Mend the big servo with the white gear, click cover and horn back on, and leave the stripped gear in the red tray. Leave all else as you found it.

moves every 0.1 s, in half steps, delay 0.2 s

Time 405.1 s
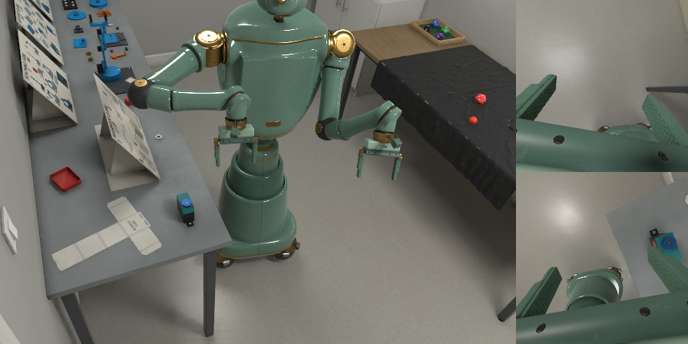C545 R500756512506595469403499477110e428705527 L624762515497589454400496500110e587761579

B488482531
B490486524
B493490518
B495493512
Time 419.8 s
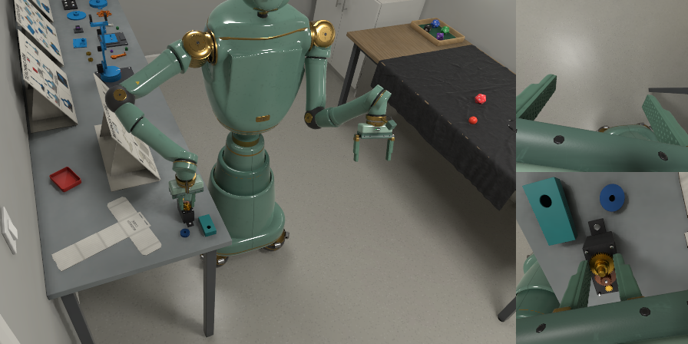C545 R458807506500600499408499461030e408718538 L625762533503589454401496487110e580761590

R501490501
R500480500
R494470503
R484468503
R459486502
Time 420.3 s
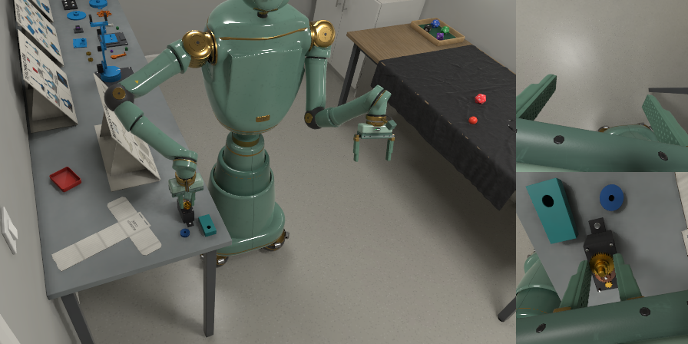C545 R458804506500600499408499460030e406716539 L625762533503589454401496487110e580761590

R432512499
R418536499
R416548500
R426554499
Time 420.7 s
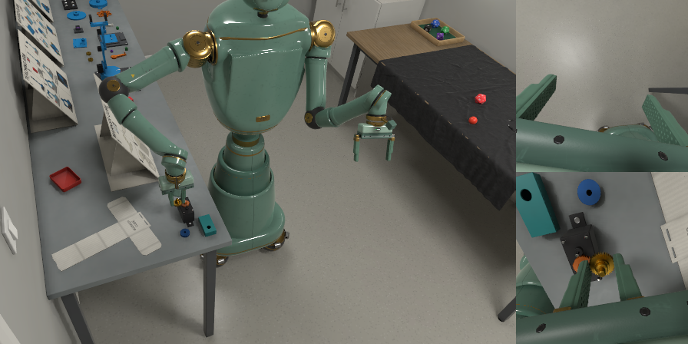C545 R445805506500600499408499461030e401712544 L624762533503589454401496487110e580761590

R445554499
R463552498
R476546500
R489534502
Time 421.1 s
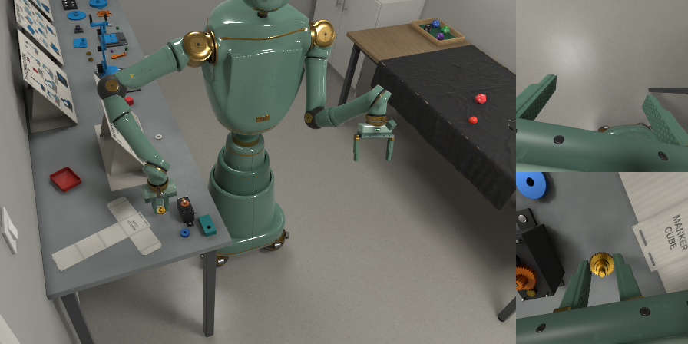C545 R433817506500600499408500461030e401715546 L624762533503589454401496487110e580761590

R496522501e508506490
R500512500
hold
R500504500
